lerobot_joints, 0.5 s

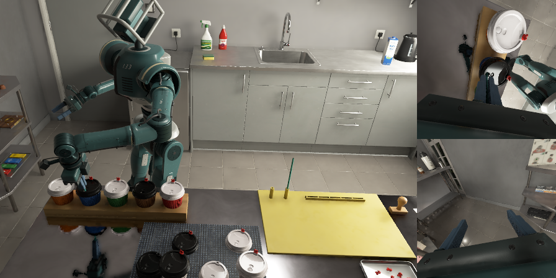R joints -49 35 20 132 11 -20 29, 362 -371 84, 93 0 -37, 0 -100 0, 89. L joints 79 61 -79 78 -81 96 -21, 474 380 150, -16 -22 -96, -60 -75 27, 5. Torso joints 502. Base. Camera 680 1357 898, -53 -67 -52, -80 61 3
{"right_j1.pos": -48.8, "right_j2.pos": 34.6, "right_j3.pos": 20.0, "right_j4.pos": 132.0, "right_j5.pos": 10.5, "right_j6.pos": -20.3, "right_j7.pos": 29.1, "right_grip.pos": 80, "left_j1.pos": 79.2, "left_j2.pos": 61.0, "left_j3.pos": -78.9, "left_j4.pos": 78.1, "left_j5.pos": -80.7, "left_j6.pos": 96.0, "left_j7.pos": -21.3, "left_grip.pos": 4, "t1.pos": 501.8, "forward.pos": 0.0, "left.pos": 0.0, "turn_left.pos": 0.0}

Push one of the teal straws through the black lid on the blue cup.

{"right_j1.pos": -48.8, "right_j2.pos": 34.6, "right_j3.pos": 20.0, "right_j4.pos": 132.0, "right_j5.pos": 10.5, "right_j6.pos": -20.3, "right_j7.pos": 29.1, "right_grip.pos": 80, "left_j1.pos": 79.2, "left_j2.pos": 61.0, "left_j3.pos": -78.9, "left_j4.pos": 78.1, "left_j5.pos": -80.7, "left_j6.pos": 96.0, "left_j7.pos": -21.2, "left_grip.pos": 20, "t1.pos": 501.7, "forward.pos": 0.0, "left.pos": -0.1, "turn_left.pos": 0.0}
